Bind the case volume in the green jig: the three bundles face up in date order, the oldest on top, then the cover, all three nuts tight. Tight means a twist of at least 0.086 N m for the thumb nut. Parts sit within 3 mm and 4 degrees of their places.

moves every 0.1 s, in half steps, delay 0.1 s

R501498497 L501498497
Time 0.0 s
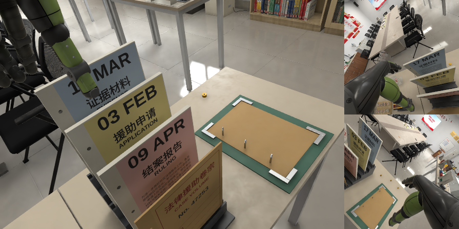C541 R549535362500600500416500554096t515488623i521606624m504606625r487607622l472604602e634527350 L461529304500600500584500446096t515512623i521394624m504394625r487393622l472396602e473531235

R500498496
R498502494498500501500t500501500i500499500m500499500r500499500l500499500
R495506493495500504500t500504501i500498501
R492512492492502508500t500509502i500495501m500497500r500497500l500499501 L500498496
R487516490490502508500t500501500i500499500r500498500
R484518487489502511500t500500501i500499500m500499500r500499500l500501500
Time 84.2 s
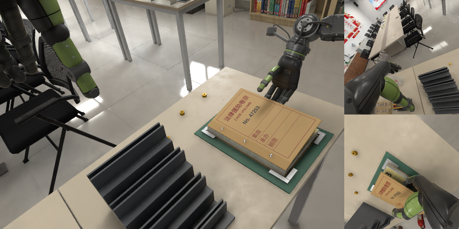C541 R549618391424528441521596518073t515503625i521592626m504592626r487591622l472591608e635567361 L461529304500600500584500446096t515512623i521394624m504394625r487393622l472396602e472531234

R509496505r500501500l500508497
R512498508
R515498509l500504498
R518498512l500499501
R519496514l500497501
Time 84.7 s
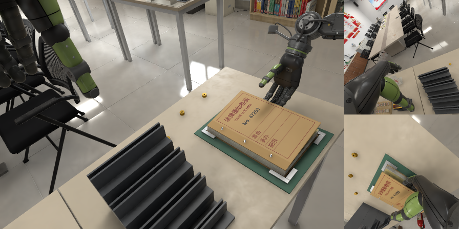C541 R552618394424528441521596518080t515499625i521595626m504594625r487595621l473599605e635568361 L461529304500600500584500446096t515512623i521394624m504394625r487393622l472396602e472531234

R518496512
R517496510
R516498508
R511498506l499503499
R508496503
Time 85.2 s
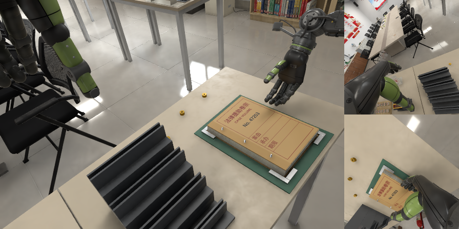C541 R556618397424528441521596518080t515499625i521594626m504594625r487595621l474593608e635568361 L461529304500600500584500446096t515512623i521394624m504394625r487393622l472396602e472531234

R504496500
hold
hold
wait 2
Re500508500
hold
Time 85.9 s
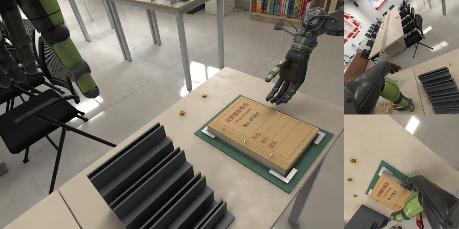C541 R557618398424528441521596518080t515499625i521594626m504594625r487595621l473596607e635568361 L461529304500600500584500446096t515512623i521394624m504394625r487393622l472396602e472531234

Re501520497 Le502500504
Re499528498
Re498542496
Re496552495
Re492558492
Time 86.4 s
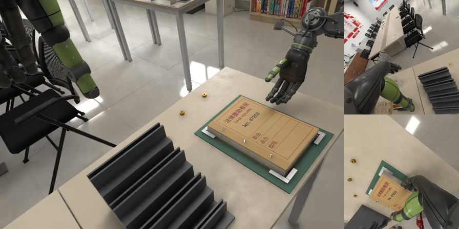C541 R557618398424528441521596518080t515499625i521594626m504594625r487595621l473596607e635577360 L461529304500600500584500446096t515512623i521394624m504394625r487393622l472396602e473531235

Re486562493
Re482564492
Re475562493
Re471558492
Re472546494
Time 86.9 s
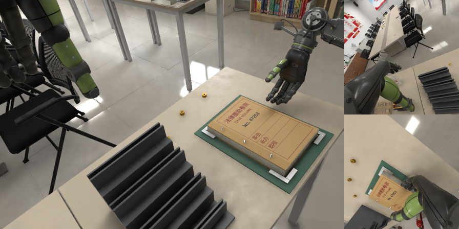C541 R557618398424528441521596518080t515499625i521594626m504594625r487595621l473596607e631590358 L461529304500600500584500446096t515512623i521394624m504394625r487393622l472396602e472531235

hold
hold
hold
Rm500499500
Rt500497500i498503500m500486497r500492500l500498501
Rt500493499i496507499m500462482r500467491l502480504
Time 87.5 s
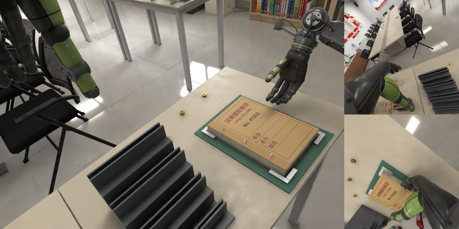C541 R557618398424528441521596518079t515499625i521595626m504591625r487594621l473595607e628596358 L461529304500600500584500446096t515512623i521394624m504394625r487393622l472396602e472531235

Rt501490499i495510499m501455463r502448468l506453493
Rt501491498i496508498m502467457r503456451l507445466
Rt500495499m502485471r502479458l504466451
Rm501496488r501496476l501491464
Rm500499493l500502483
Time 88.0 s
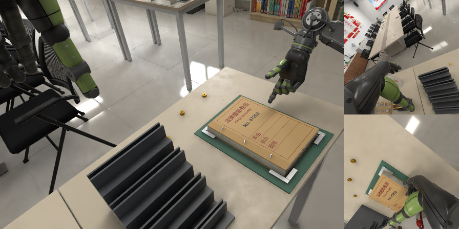C541 R557618398424528441521596518071t515488623i516606624m506544579r490540570l479538565e628596358 L461529304500600500584500446096t515512623i521394624m504394625r487393622l472396602e472531235

Rr500500496l500501496
Rt500502501i499498501l500501497
R499496498502500499500t501500500i499500500l500500498
R499494498t500502501i500498501
R501492497504498498500t500501500i500499500e506484504
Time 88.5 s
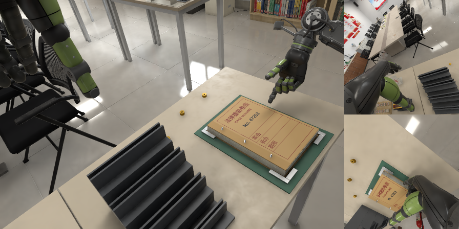C541 R557618398424529442522596519070t515489623i515604624m506544574r490540566l478539560e628596358 L461529304500600500584500446096t515512623i521394624m504394625r487393622l472396602e472531235

R501490497506494500500i501499500
R499486498508492499500e508474508
R497484499510490498500t500502501i500501500
R496480502514488497500e505470511
R494476502516488496500t500503501i499502500
